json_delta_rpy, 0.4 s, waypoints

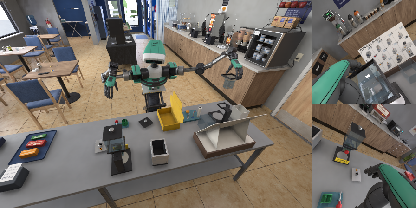R 427 -422 375, 0 0 -100, 91 -42 1, 96, tips 15 -12 123, 21 106 124, 4 106 125, -13 107 122, -28 104 102. L 519 586 454, 10 -10 -99, -99 -3 -9, 96, tips 16 17 121, 21 -109 122, 4 -108 125, -12 -108 121, -28 -103 103. Base. Camera 1382 -291 963, -77 18 -61, 23 97 -1

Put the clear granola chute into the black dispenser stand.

{"right": {"position": {"x": -0.4, "y": -2.6, "z": -0.8}, "rotation": {"roll": 0.2, "pitch": 0.0, "yaw": 0.0}, "thumb": {"thumb_x": 0.0, "thumb_y": 0.1, "thumb_z": 0.0}}, "left": {"position": {"x": -0.5, "y": -3.0, "z": 2.1}, "rotation": {"roll": 0.2, "pitch": 0.0, "yaw": 0.0}, "grip": 0.99, "thumb": {"thumb_x": -2.3, "thumb_y": -9.3, "thumb_z": 1.8}, "index": {"index_x": -0.3, "index_y": 7.9, "index_z": 2.5}, "middle": {"middle_x": -0.1, "middle_y": 7.0, "middle_z": 0.6}, "ring": {"ring_x": -0.2, "ring_y": 4.6, "ring_z": 1.1}, "little": {"little_x": 0.1, "little_y": -0.4, "little_z": 0.7}}, "base": {"forward": -0.2, "left": 0.0, "turn_left": 0.0}}
